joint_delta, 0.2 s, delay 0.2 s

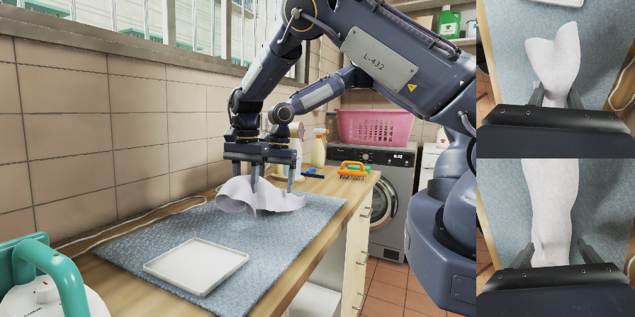R joints 12 55 33 85 -48 58 -50, 537 -105 67, 0 12 -99, 100 0 0, 87. L joints -10 54 13 76 -33 62 -53, 551 55 101, 0 0 -100, 100 0 0, 39. Torso joints 525. Base. Camera 187 697 305, 51 -84 -17, -86 -52 1

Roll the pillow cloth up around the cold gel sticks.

R538529504514505440476497 L500499501500501500500497 B500500500
